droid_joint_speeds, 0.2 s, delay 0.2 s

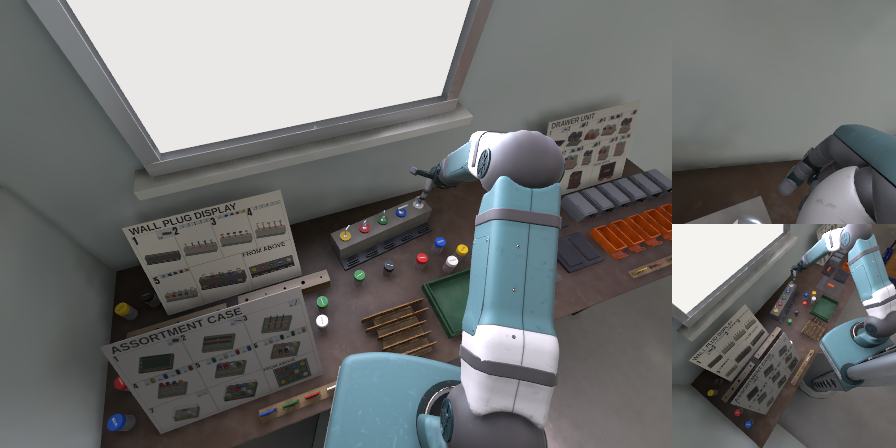R joints -2 54 87 5 20, 717 46 158, -3 20 -98, 97 -24 -8, 34, tips 15 13 125, 15 80 126, 6 43 74. Torso joints 768. Base. Camera 11 189 910, 56 12 -82, 21 -98 0

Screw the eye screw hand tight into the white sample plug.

[-0.02, 0.13, -0.40, 0.58, -0.60, 0.65, 0.000, 0.000, 0.000, 0.000, 0.000, 0.000, 0.000, 0.000, 0.000, 0.000, 0.000, 0.000, 0.00]
